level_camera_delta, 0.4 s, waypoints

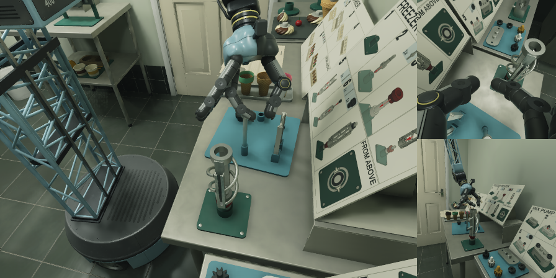R 79 350 426, 9 68 -73, -99 0 -12, 16, tips 0 -23 175, 30 122 160, 0 17 176, -30 122 160. Camera 588, -6 71 71, 100 8 0

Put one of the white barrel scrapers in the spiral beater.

R592566611506552499506t500499501i500503497m500504502r500503497
